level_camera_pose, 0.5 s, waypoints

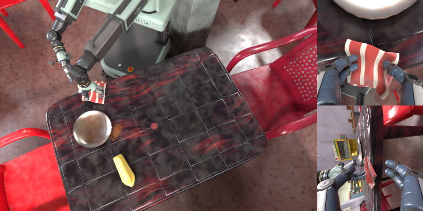R -479 1109 562, 39 31 -87, -13 95 28, 69, tips 0 -44 146, 12 43 146, -12 43 147. L -348 1120 464, 2 100 -1, -100 2 -5, 56, tips 0 37 145, 12 -37 146, -12 -36 146. Camera 1860, 0 94 34, 100 0 0
R380777391539531413487595528069t500500500i500500500m500500500 L413780366502600499400502495056t500500500i500500500m500500500

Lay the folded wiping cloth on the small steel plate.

R380777390539531413487595528070 L400781365500600500406500466054t500500501i500503501m500502500
